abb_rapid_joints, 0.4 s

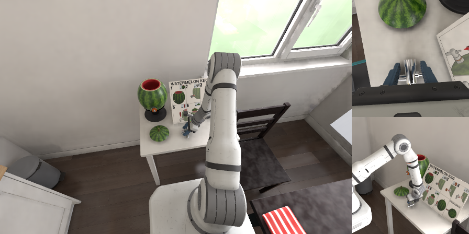R joints 16 56 111 64 34 24, 539 -19 28, 10 49 -87, 98 -19 0, 46. Torso joints 609. Base. Head -10 50. Camera 0 137 837, 63 -11 -77, -17 -98 0
MoveAbsJ [15.7,55.9,110.7,64.5,33.6,24.4], vmax, fine, tool0;
g_MoveTo 46.3;
Set_torso [609.5];
Set_base [0.0,0.0,0.0];
Set_head [-10.0,49.9];

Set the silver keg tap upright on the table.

MoveAbsJ [15.3,57.3,110.1,65.9,33.2,23.2], vmax, fine, tool0;
